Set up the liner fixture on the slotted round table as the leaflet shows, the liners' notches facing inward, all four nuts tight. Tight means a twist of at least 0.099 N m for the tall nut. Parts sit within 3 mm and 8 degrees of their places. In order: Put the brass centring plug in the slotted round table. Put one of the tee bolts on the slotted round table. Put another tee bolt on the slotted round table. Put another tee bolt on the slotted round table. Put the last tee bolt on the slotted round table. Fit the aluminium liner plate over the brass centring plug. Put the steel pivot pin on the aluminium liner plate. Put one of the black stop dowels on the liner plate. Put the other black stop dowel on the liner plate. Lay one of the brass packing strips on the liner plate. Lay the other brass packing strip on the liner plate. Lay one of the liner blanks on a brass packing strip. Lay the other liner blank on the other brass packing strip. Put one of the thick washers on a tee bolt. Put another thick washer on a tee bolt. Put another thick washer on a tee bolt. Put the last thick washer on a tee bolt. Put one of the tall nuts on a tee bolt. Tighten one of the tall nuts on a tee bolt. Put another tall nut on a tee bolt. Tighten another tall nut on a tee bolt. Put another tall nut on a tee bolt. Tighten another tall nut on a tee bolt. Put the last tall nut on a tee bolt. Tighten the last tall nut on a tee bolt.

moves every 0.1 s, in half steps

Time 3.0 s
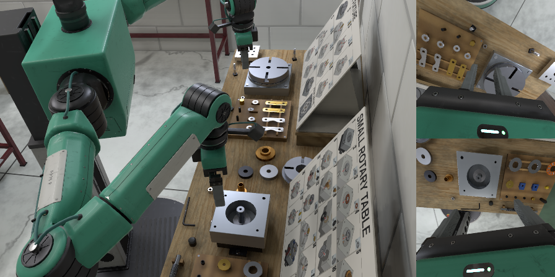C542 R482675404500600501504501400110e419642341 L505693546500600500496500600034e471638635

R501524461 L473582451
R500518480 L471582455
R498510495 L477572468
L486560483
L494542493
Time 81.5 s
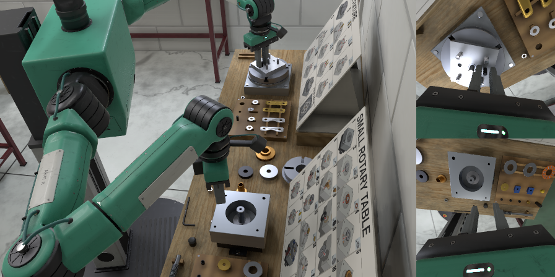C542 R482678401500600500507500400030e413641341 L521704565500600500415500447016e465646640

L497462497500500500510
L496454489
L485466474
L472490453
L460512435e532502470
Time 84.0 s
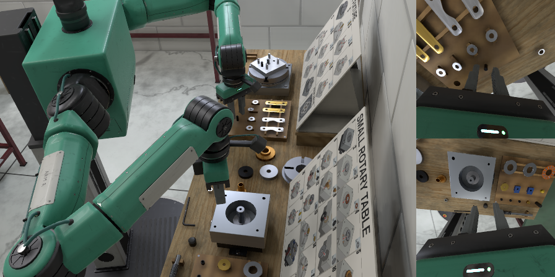C542 R482678401500600500507500400030e413642341 L495718515500600500415500447026e489655608

L497518501
L497512501
L499506502
hold
hold
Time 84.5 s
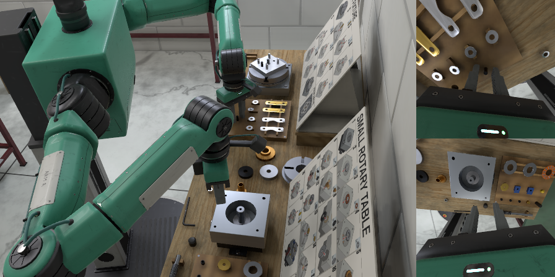C542 R482678401500600500507500400030e413642341 L495721515500600500415500447026e489657608

L497498501500500500474
hold
hold
hold
hold
hold
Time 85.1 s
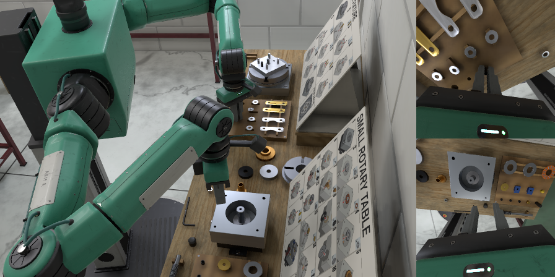C542 R482678401500600500507500400030e413642341 L495721515500600500415500447007e489657607

L498486504
L499472506
L507460514
L518452529
L531450550e483462540
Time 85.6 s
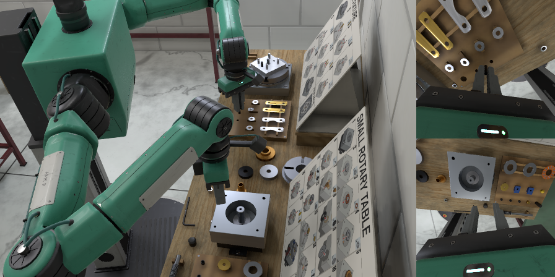C542 R482678400500600500507500400030e413642341 L498712519500600500415500447007e488652611

L541452567
L546452581
L545456587
L550456587
L556456587
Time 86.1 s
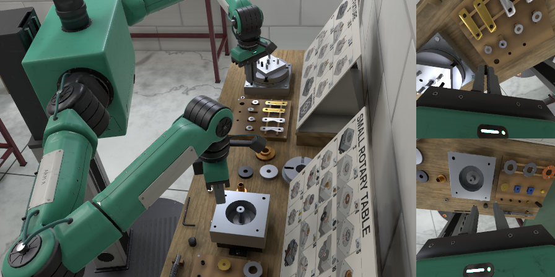C542 R482678401500600500507500400030e413641341 L511700541500600500415500447007e478644627

L557458585
L556460587
L554466586
L556474587
L553488579
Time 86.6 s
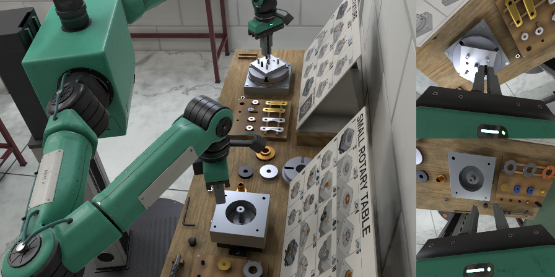C542 R482678401500600500507500400030e413641341 L526691564500600500415500447007e469641637

L547502568e485498515
L531524544e492504508
L516540520
L502540505
L497526501
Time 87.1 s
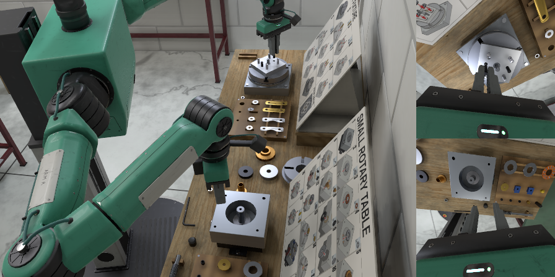C542 R482678401500600500507500400030e413641341 L532699572500600500415500447007e467643639

L495512502
hold
hold
hold
L500500500
L500504500
